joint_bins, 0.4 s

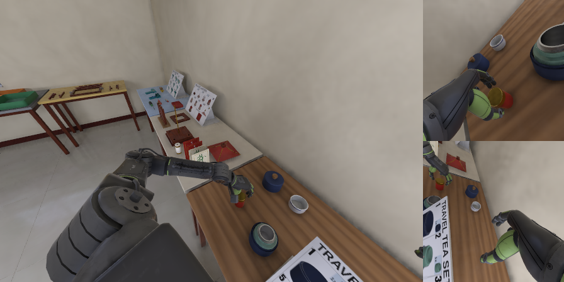R joints 81 74 -68 128 -98 67 -157, 414 -226 333, 3 0 -100, 84 55 2, 83, tips 15 -2 125, 24 95 126, 7 96 126, -10 40 66, -22 39 59. L joints 35 58 -61 110 42 -44 24, 448 217 70, 3 0 -100, -86 50 -2, 60, tips 15 -10 125, 23 -85 126, 6 -85 125, -10 -40 66, -21 -39 60. Torso joints 472. Base. Camera 84 60 693, 57 55 -61, 70 -72 0

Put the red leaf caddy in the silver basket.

128 128 128 128 128 128 128 220 128 128 128 128 128 128 128 128 128 128 128 128 128 128 128 128 128 128 128 128 128 128 129 128 122 128 128 134 128 128 134 128 128 128 128 128 128 128 128 128 128 128
